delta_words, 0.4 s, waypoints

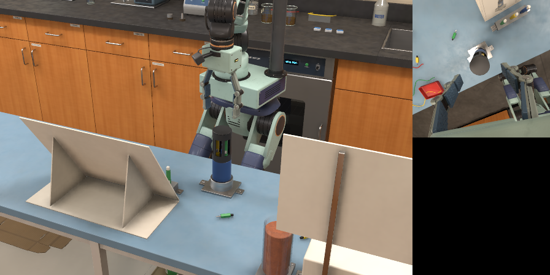R 40 616 1322, 0 100 0, -80 0 60, 90. Camera 1691, 0 48 88, 100 1 0

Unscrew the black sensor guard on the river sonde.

R right 1 down 27 near 3 tipaway 0 open 1
